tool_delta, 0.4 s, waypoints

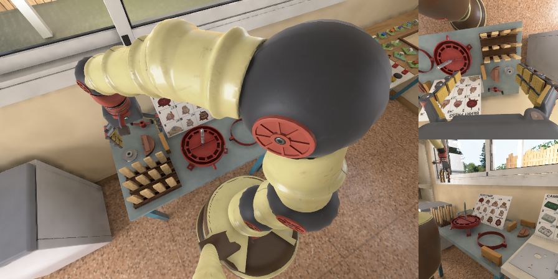R -248 546 304, 0 100 0, -93 0 -38, 132. Base. Camera 1702, 0 88 47, 100 0 0

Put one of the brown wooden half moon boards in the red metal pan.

R488503515500500500460
